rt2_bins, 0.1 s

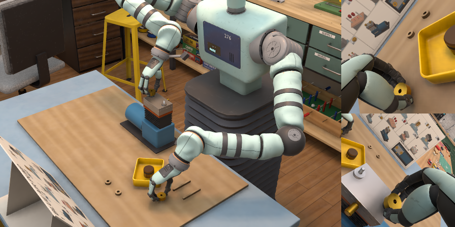R 400 -30 1001, -1 0 -100, 100 7 -1, 21, tips 13 23 104, 18 58 105, 3 56 105. L 572 242 826, 1 0 -100, -98 19 -1, 20, tips 14 -22 104, 18 -54 105, 4 -56 105. Base. Camera 1161 1010 1767, -53 -65 -55, -78 63 1

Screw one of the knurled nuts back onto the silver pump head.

0 128 128 128 128 129 125 231 128 124 129 129 132 128 128 129 128 128 128 128 128 128 128 237 128 128 128 128 128 128 128 128 128 128 128 128
